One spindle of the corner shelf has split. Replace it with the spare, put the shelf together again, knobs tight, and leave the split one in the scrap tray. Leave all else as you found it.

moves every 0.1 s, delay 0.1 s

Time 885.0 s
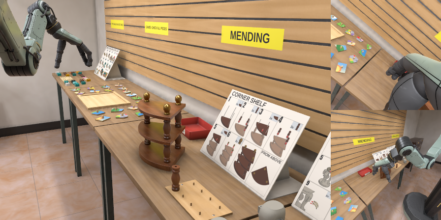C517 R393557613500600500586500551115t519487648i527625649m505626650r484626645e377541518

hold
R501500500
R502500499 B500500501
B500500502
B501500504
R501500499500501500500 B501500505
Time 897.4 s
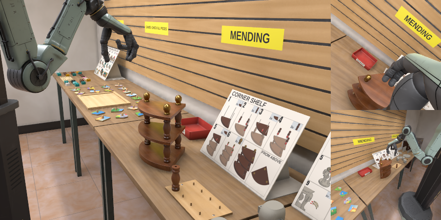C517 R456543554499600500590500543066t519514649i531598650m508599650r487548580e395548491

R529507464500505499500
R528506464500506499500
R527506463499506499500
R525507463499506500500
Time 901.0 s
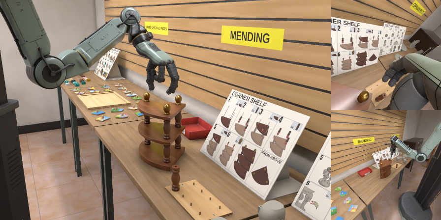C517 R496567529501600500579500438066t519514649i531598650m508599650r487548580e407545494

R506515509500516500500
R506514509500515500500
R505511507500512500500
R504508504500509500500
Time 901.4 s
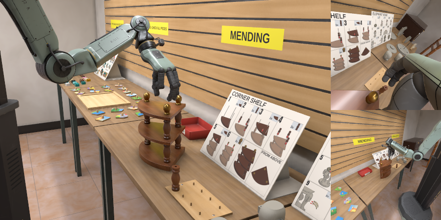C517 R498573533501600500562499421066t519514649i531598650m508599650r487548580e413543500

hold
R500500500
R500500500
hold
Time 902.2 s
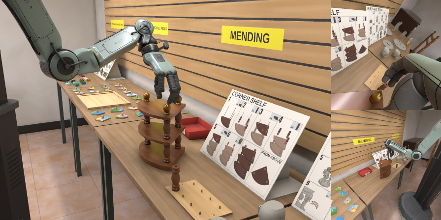C517 R499577534500600500555499417060t520517649i531595650m508596650r487548580e416541502

R502519498500507500500t501519497i499491499m500491498r500500497
R503517499500506500500t500501500i500499500m500498500r499500500
R502512500500504500500r500500501
R501506499
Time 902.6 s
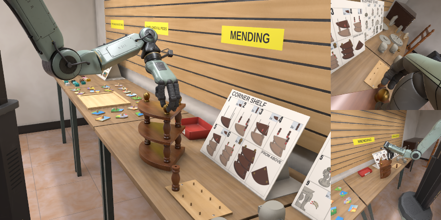C517 R501584534500600499548499412045t520526648i530590650m508590649r486548579e417540503

hold
Rm500501500
hold
Rt500502500i500498500m500498500
Rt500505500i500495500m500495500
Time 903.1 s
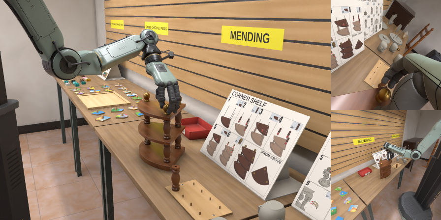C517 R501585533500600500547499412054t519520649i531593650m508593650r487548580e417540503

Ri500495500
Rt500505500i500495500m500495500
Rt500504500i500495500m500495500
Rt500504500i500495500m500495500
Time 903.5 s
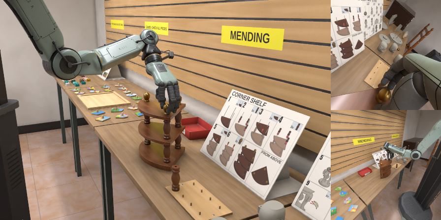C517 R501585533500600500547499412044t520525649i531587650m508587650r487548580e417540503

Rt500504500i500495500m500495500
Rt500504500i500495500m500495500
Rt500504500i500495500m500495500
Rt500504500i500495500m500495500
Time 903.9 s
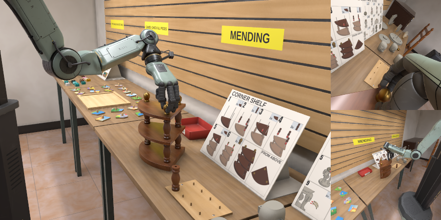C517 R501585533500600500547499412033t520529649i531581650m508581650r487548580e417540503

Rt500504500i500495500m500495500
Rt500505500i500495500m500495500
Rt500505500i500494500m500500499
Rt500501500i500499500m500499500
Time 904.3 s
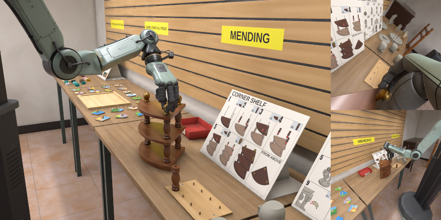C517 R501585533500600500547499412023t520534649i531575650m508576650r487548580e417540503

Rt501520494i498491497m499490496r500500498
Rt503535486i497483493m499482492r500500496
Rt504537484i497481492m499481491
Ri497480492m499480491r500500496
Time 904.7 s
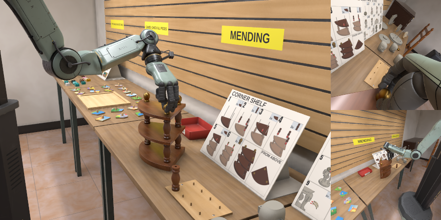C517 R501585533500600500547499412019t520537648i531573650m508575650r487548578e417540503

Rt504536485i497481493r500500497
Rr500500497
Rr500501497
Rt505543480i496478491m500477489r500501497
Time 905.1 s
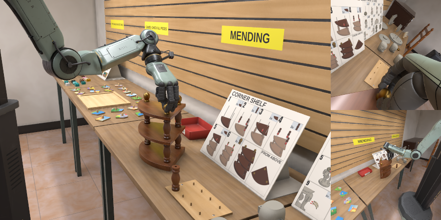C517 R501585533500600499547499412017t520537648i531572650m507575650r487548574e417540503

R499499500500497500500r500501497
R499499501500493500500t504536485i496482493m499480491r500501497
R500499501501489500500r500501497
R500499501501485500500t504538483i496481492m497479490
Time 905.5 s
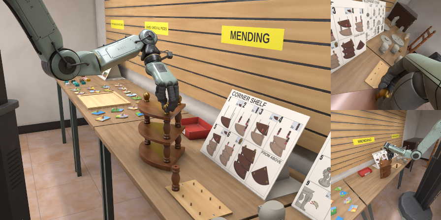C517 R501585533500600499552499414017t520537648i532572650m509575650r487550570e416541503

R499499501500484500500r500501498
R499499501500484500500t504536485i497482493m500481491
R499499500500484500500t504540481i496479491m500478489
R499499500501484499500t504540482r500501500
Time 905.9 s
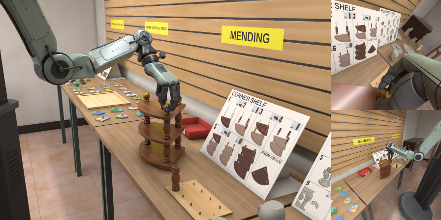C517 R501585534500600499570500429017t520538648i531572650m507575650r487551567e411544498

R499499500501487499500t503536485i496482493m500480491
R499499500500491500500
Rt504540482i495480492m501478490
Rt504544478i495477490m500475487
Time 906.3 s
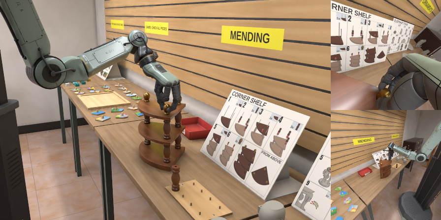C517 R501585534500600500583499444016t521538648i532572650m507575650r487552567e407545494

Rt503539483i496480492m500478490
Rt503535485i497482493m499480491
R500499500500499500500t504542480i496479491m498476488
R500499500500496500500t503537484i496482493m499479490
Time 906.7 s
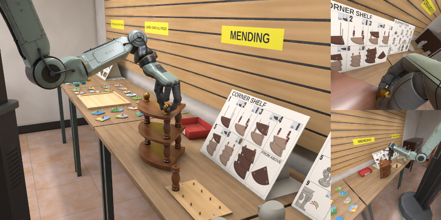C517 R501585534500600500583499445017t520538648i532571650m507575650r487552567e407545494

R499499500501492500500t503536485i495483493m501480490
R499499499501487500500t503535485
R499499499500484500500
R499499500500482500500t504540482i496481492m500478489
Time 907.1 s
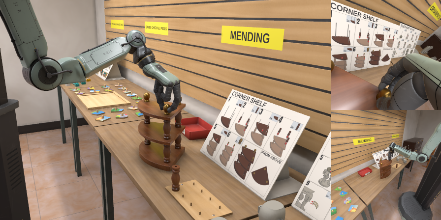C517 R501585534500600500590500455016t520538648i531571649m507575650r487552567e405546491

R500499500500482500500t504545478i496478490m500475487
R500499500500482500500t505549474i495476489m500473485
R500499500501482500500
R500499500501482500500
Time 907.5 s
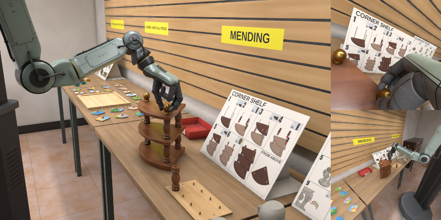C517 R500585534500600499598500482016t520538648i532570649m508575650r487552567e401548487

R500499499500482500500
R500499498500482500500
R500499498500482500500
R501499498500483500500
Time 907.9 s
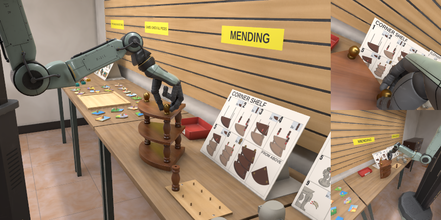C517 R500585534500600500599500510016t520538648i528572649m504574650r487552567e398548484

R501499498500483500500
R501499498500482500500
R502499498500482500500
R502499498500482500500
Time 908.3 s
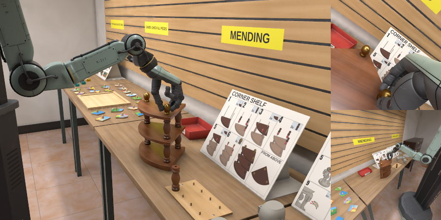C517 R500585534500600500593500537016t520538648i527572649m504574650r487552567e398548482

R502499499500482500500t504549475
R502499499500482500500
R501499499500482500500
R501499499500482500500
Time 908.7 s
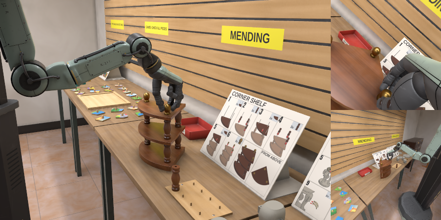C517 R500585534500600500579500561016t519538648i527572649m504574650r487552567e401548482

R502499500500482500500
R502499500500482500500
R501500500500482500500
R501500500500482501500
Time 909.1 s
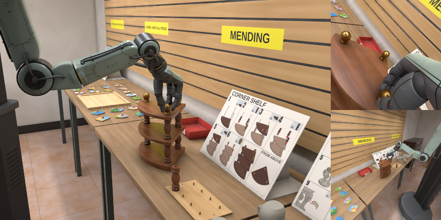C517 R500585533501600501559499581016t519538648i527572649m504574650r487552567e405547482

R501500500500482501500t503549474
R501500500500482500500
R501500501500482500500
R502499501500482500500
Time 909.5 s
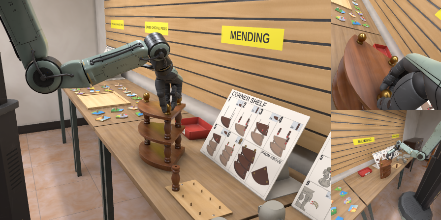C517 R500585533500600501535499594016t519538648i527572649m504574650r487552567e412546483

R501500501499482501500
R501500502499482501500
R501499502500482500500
R501500502500482500500
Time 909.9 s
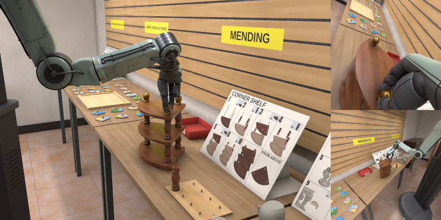C517 R500585533500600500508500600016t518538648i527572649m504574650r487552567e420543484

R501500502500481501500
R501500502500481501500
R501500502500482500500t503548474m502473485
R501500502500482500500
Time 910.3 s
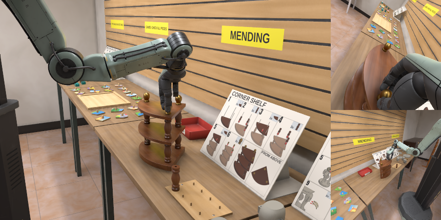C517 R500585533500600501480499598016t518538648i527572649m504574650r487552567e428539485

R500500502499482501500
R500500502499482501500
R501500503500482500500
R500500503500485500500
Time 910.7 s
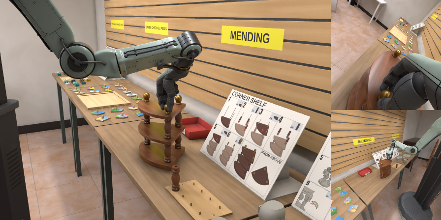C517 R500584532500600500454500589017t518537648i527571649m505574650r487552567e436535488

R500500502500489500500
hold
hold
R500501503t501538484i500482493m502478489
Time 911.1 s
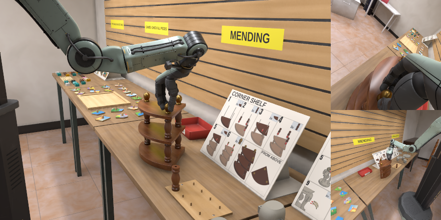C517 R500584532500600501440499580017t517537648i527571649m505574650r487552567e440533490

R501501503t500514496i500494498m501492497
R501502504t500500499i499501500m499500500
Rt500500499i499502500m499500500
R502502504t500501500i499501500m499501500
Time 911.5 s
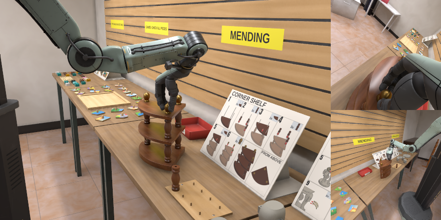C517 R500584533500600501440499580019t518535648i528571649m506574650r487552567e440532490

R502501503499501501500t499502500i499500500m499502500
R501500503499507501500t498501499i499502500m499504500
R500500502500515500500t499498499i500507500m500507500r500498504
R499500500500525500500t500495499i502513499m502510500r500497507
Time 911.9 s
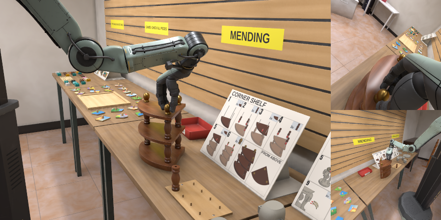C517 R501585534499600500444500583026t518531649i527574650m505576650r487552567e440533490

R498500499500533500500t502491500i503513500m503511500r500497508
R498500500500536500500t502490500i503511500m502510500r500499507
R499500500500536500500t501494501m502506500r500500505
R499500500500536499500t501498501m501502500r500500504
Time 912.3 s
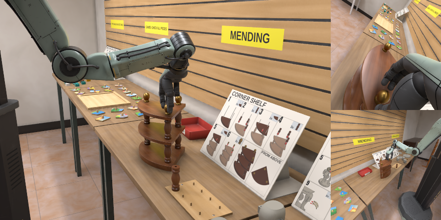C517 R501585534499600500487500599048t519522648i530589649m507589650r487549576e428540486

R499501500500535499500
R499501500500535499500
R500500500500536499500t500501500
R499500500500535500500
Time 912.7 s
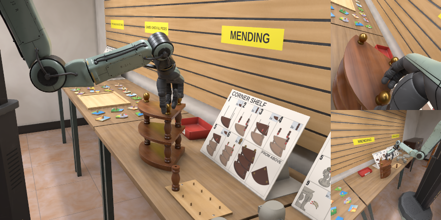C517 R501585534500600500541500591052t520520649i531591649m508591650r487549580e412546483

R499501500500533500500
R500501500500531499500
R500500500499530499500
R500500500499530500500
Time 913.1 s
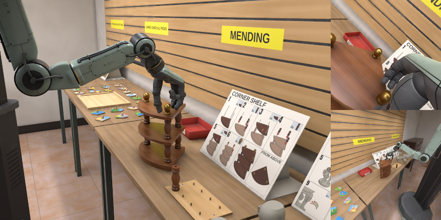C517 R501585534500600501581500559052t520521649i531591649m508591650r487549580e401548482

R500500501500530499500
R499501501499530499500
R499501500499530500500
R500500500499530500500
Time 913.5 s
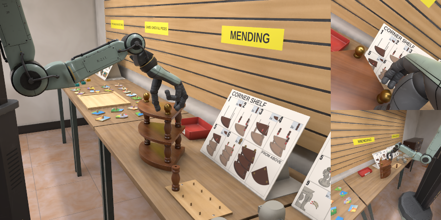C517 R501585534500600501599500517052t520521649i531591649m508591650r487549580e399548483

R500500500499532500500
R500500501500534500500
R500501501500535501500
R500501501499536501500
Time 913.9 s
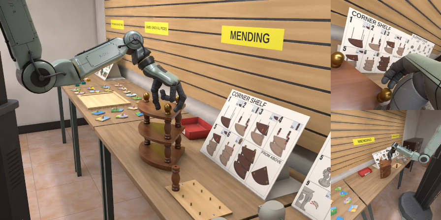C517 R501585534501600501594499467052t520521649i531591649m508591650r487549580e403547489

R501500500499536501500
R501500500499535501500
R500500500499530501500
R499500500499523501500
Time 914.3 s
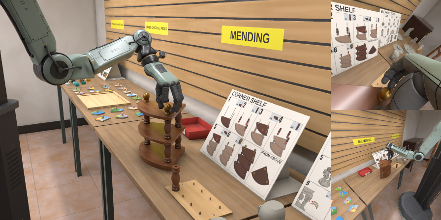C517 R501585534501600501563500422052t520521649i531591649m508591650r487549580e413543500

R499499500499513501500
hold
R500500500500501501500
hold
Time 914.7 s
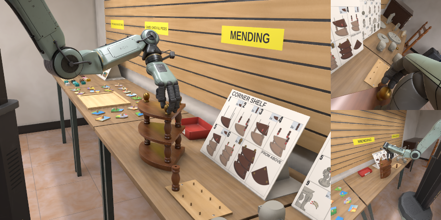C517 R501585534501600500544499410052t520521649i531591649m508591650r487549580e418540504

Rt500501500m500499500
R501499498t500505500i500497501m500496500
R502499496i500496501m500495500
R501499497t500505500i500496500m500495500
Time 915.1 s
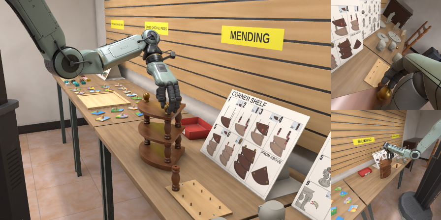C517 R501585534500600500544500410049t520522649i531591650m508590650r487549580e419540504

Rt500504500i500494500m500495500
Rt500504500i500494500m500495500
R500500500t500504500i500495500m500495500
Rt500505500i500494500m500495500
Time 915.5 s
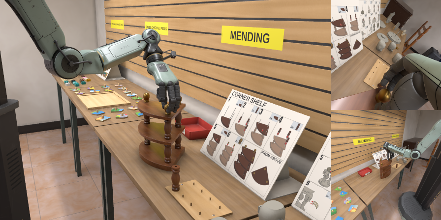C517 R502585533500600500544500410037t520528649i531584650m508583650r487549580e419540504

Rt500505500i500494500m500495500
Rt500505500i500494500m500495500
Rt500505500i500494500m500495500
Rt499500500i500494500m500495500
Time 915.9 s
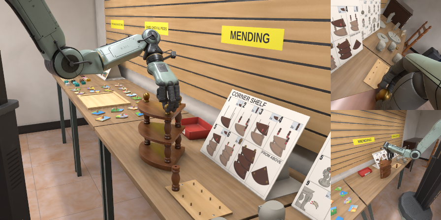C517 R502585533500600500544500410025t520533649i531577650m508577650r487549580e419540504

Ri500494500m500500499
Rt501515496i499493498m500493497r500500499
Rt504536487i497485494m499484493r500500497
Rt506547478i496479490m499478489r500500496
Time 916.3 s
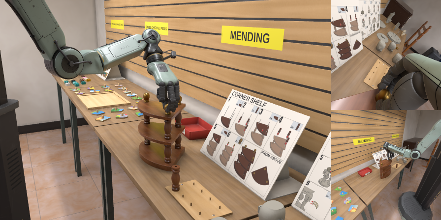C517 R502585533500600500544500410020t520535649i531572651m508575650r487549579e419540504

Rt504539484i497483493m499482492
Rr500500497
Ri497482493r500500497
Rr500500497
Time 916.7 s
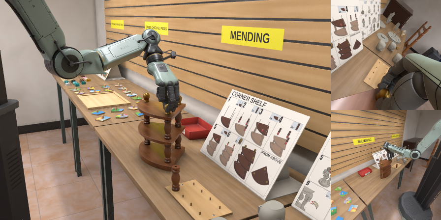C517 R502585533500600500544500410018t520537649i531572650m508575650r487549575e419540504

R500500500500497500500t504537484r500501497
R500500500500493500500r500501497
R500500499500489500500
R500500499500485500500r500501497
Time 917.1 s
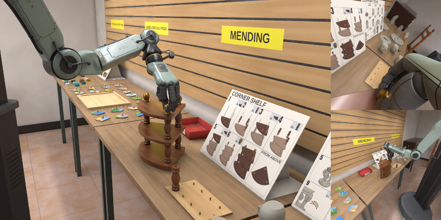C517 R502585533500600500551500414018t520537648i530572650m508575650r487550571e418540503

R500500500500483500500t505541482i497480492m499480491
R500500500500482500500t506545478i497478490m498478489r500501498
R500500499501482500500t505542480i497479491m498479490r500501498
R500500499501482500500t504540482i496481492m499480491
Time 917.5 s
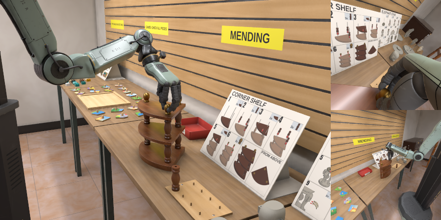C517 R502585533500600500572500430016t520537648i532571649m506574649r487551568e412543499

R500499498500482499500t505544478i495481491m502478489
R500499498500482499500t505548474i494478490m501476487
R501500498500483500500t505549474
R501500499500483500500
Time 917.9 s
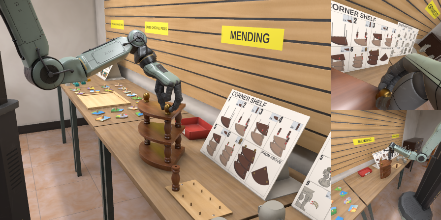C517 R501585533500600500588499453017t522537648i531571649m513575650r487551567e406546493

R500500499501482500500
R499500498501482500500
R499500497500482500500
R499500497500483500500
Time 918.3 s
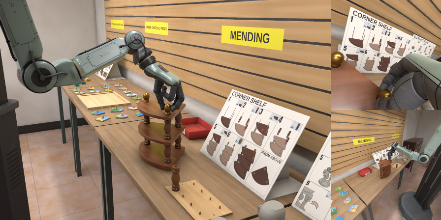C517 R501585534500600500598500479017t522537648i528571649m512575649r487551567e403547488

R500500498500483499500
R500500498500482499500
R500500497500482500500
R500500497500482500500
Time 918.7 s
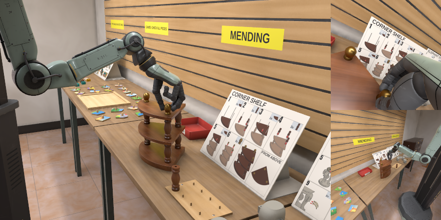C517 R501585534500600500600500506017t522537648i528571649m512575649r487551567e399548485

R500500497500482500500
R500500497500483500500m494473486
R500500497501483500500
R500500497501482500500
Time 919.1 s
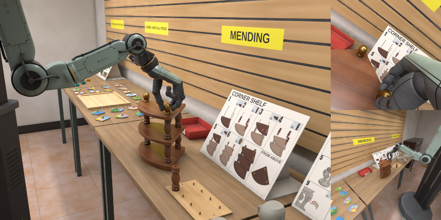C517 R501585534500600500594500533017t523537648i528571649m510575649r487551567e399548483

R501500496500482500500
R501500497500482500500t501549474m498475487
R501500497500483500500
R501500496500483500500
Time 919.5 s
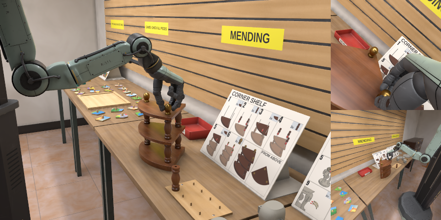C517 R501585534500600500582499558013t526540648i527572649m503573649r487551567e400548482

R501500496500482500500t497544476i499476489m506478488
R501500497500482501500t494542477i499475489m507478488
R502500498500482501500
R502500498500482501500t493542477m500472485
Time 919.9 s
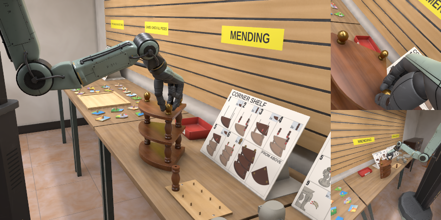C517 R501585533501600501563499578012t527543647i527571649m510576650r487551567e404547482

R501500497500483501500
R502500497500483501500t494543477i500479491
R502500497499482500500i501487494m500470484
R501500498500482500500t497543476i500494498m501467483
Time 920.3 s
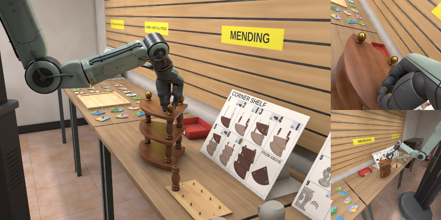C517 R501585533501600501539499592004t522544647i528557644m505577650r487551567e411546482

R502500498500482501500t499543477i498490495m501469485
R502499499499482501500
R502499500499482501500
R501499501500482501500
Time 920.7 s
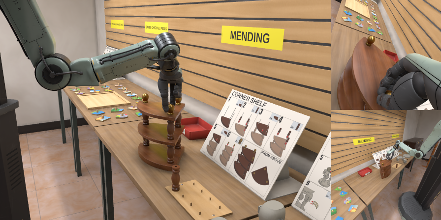C517 R501585532501600500513500599004t523544647i530556644m506577650r487551567e418544483

R501500501500482501500
R501500501499482501500t497543476m500469484
R501500502499482501500
R501500503500482501500
